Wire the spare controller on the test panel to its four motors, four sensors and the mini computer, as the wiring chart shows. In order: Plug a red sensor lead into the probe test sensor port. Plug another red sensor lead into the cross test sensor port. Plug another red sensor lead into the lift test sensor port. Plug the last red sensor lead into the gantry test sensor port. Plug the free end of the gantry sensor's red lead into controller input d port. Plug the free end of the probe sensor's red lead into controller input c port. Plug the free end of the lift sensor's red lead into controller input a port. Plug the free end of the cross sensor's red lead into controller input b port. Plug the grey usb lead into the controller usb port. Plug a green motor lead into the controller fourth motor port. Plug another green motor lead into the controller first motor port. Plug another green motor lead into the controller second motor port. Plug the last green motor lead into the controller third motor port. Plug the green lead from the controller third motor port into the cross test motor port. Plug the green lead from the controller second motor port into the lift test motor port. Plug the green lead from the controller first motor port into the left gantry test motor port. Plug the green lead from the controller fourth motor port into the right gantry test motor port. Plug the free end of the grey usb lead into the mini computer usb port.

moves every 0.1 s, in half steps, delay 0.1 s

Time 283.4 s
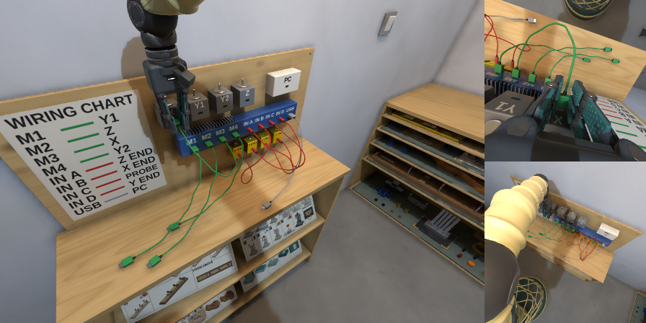C540 R456573370501600500416500446019e551465317

R493498508
hold
hold
R493498508
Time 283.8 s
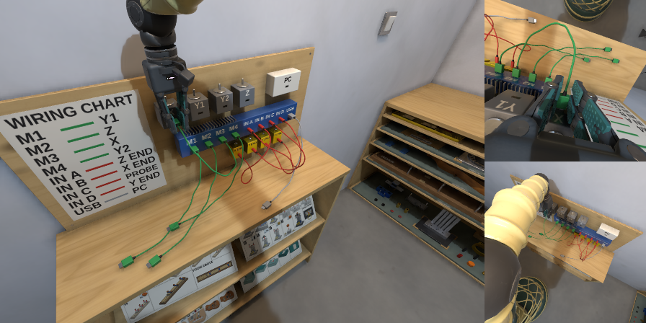C540 R456573370501600499416500446019e550465317

R492498509
R491500511e504504509
R492500509e503506511
R492500509e501504505
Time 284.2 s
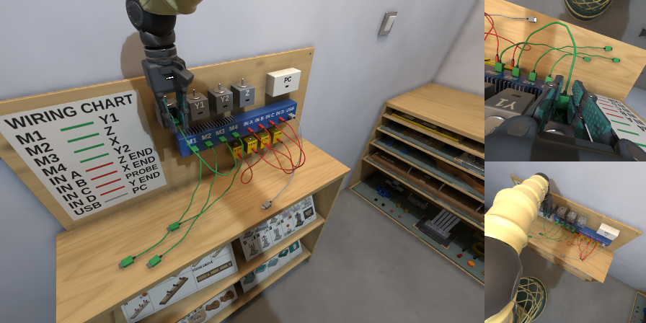C540 R456573371501600500416501446019e550466318

R491500511e499502502
Re499502502
hold
hold
hold
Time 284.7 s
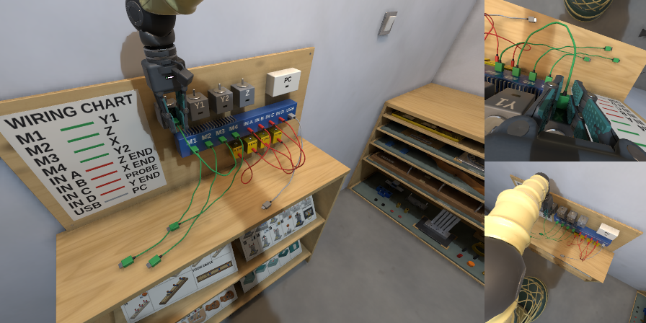C540 R456573371501600499416501446019e550466319

R490500513
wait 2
R491500511
R493500508
R496500502
R500500500
R501500498
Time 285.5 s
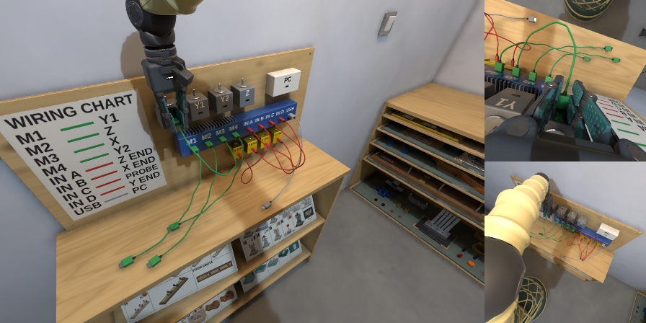C540 R456573371501600500416500446019e551465318

R502498497
hold
R500498496
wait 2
R502498497500500500515
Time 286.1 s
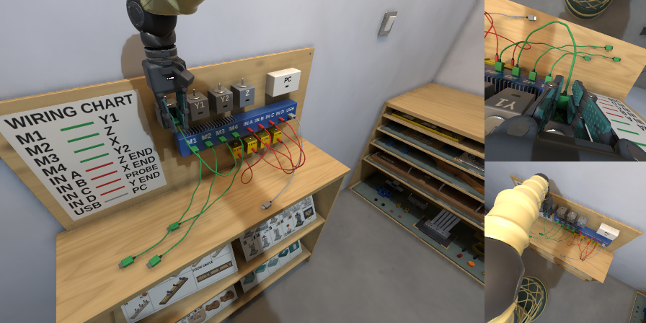C540 R456573371500600500416500446019e551465318

R503498495498500499513
hold
hold
R499498497
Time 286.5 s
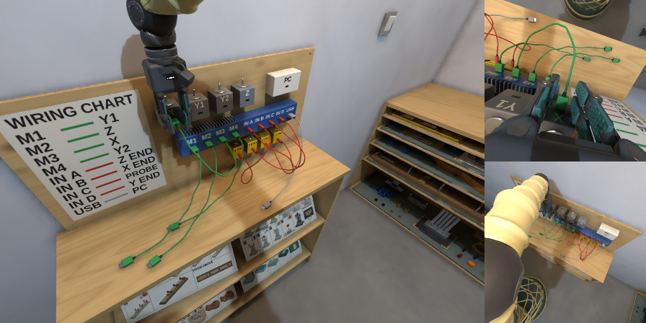C540 R456573371500600500416500446032e551465318

R501494494
R507488488
R510482483
R511480481
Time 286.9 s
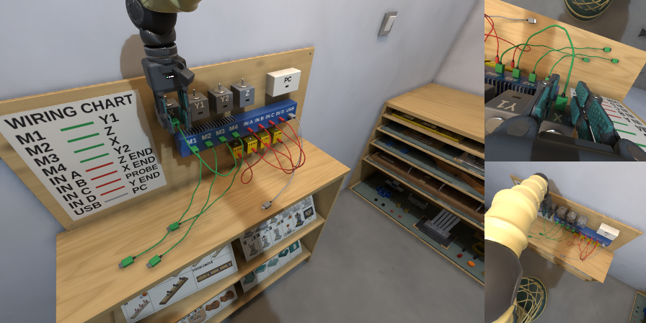C540 R457571368500600500416500446032e553463316

R512480484
R511484486
R507488488
R504492493
